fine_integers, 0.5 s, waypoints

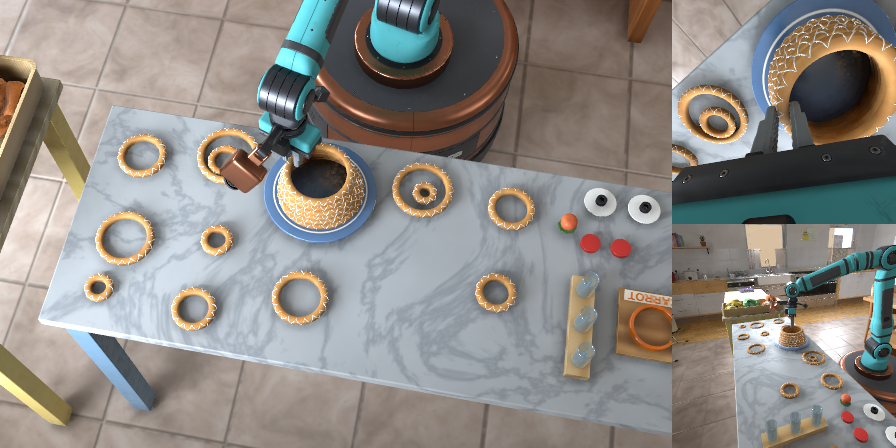R 685 -61 95, 0 0 -100, 21 98 0, 16. Camera 1485 315 1620, -41 -15 -90, -33 95 -1
68542,-6099,9455,-3288,-31233,-17,1571

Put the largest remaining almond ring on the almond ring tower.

68534,-6004,9290,-3287,-31239,-47,990
